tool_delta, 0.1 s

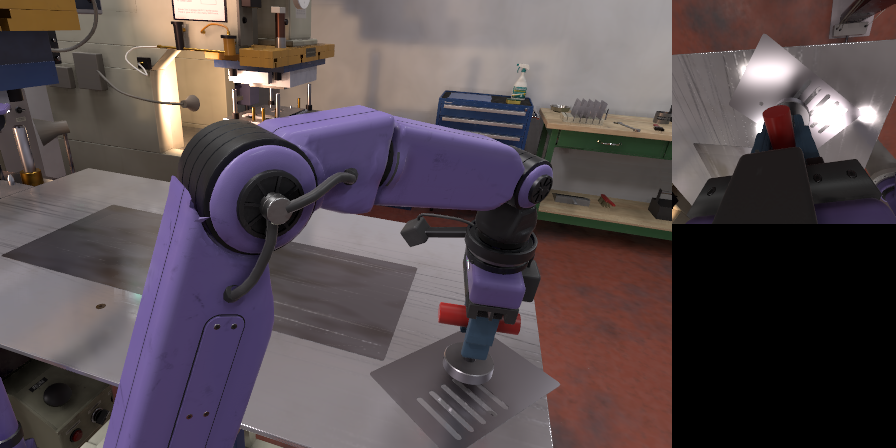R 182 342 424, 3 99 14, -19 15 -97, 29. Camera 408, 2 42 91, 100 -4 0

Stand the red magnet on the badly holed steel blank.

R500501507500500500490
